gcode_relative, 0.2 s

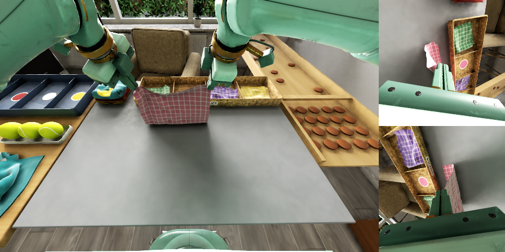R 552 -66 983, 38 9 -92, -92 3 -38, 2. L 550 171 984, 38 -8 -92, 85 -35 39, 1. Base. Head 0 52. Camera 216 0 1206, 62 0 -78, 0 -100 0

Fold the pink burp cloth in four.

T1 G91 G1 X-21.4 Y-0.4 Z-13.1 A0.2 B2.3 C0.5 S5.3
T2 G91 G1 X-20.8 Y0.2 Z-12.1 A0.0 B2.3 C-0.1 S2.0
